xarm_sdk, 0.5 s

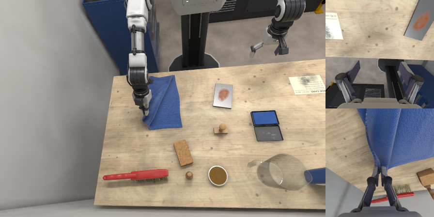R 777 -317 75, 28 -9 -95, 29 96 0, 5. L 563 247 160, 0 0 -100, 0 -100 0, 96. Camera 1112 -130 804, -43 -12 -90, 0 99 -13
right.set_servo_cartesian([776.6, -317.0, 75.4, -179.9, 17.3, 163.1])
right.set_gripper_position(46)
left.set_servo_cartesian([562.7, 247.4, 160.2, -179.9, 0.1, 0.0])
left.set_gripper_position(850)

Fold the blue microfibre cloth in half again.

right.set_servo_cartesian([807.2, -214.7, 91.1, -179.2, 26.8, 165.7])
right.set_gripper_position(63)
left.set_servo_cartesian([564.0, 247.9, 159.4, -180.0, 0.1, 0.0])
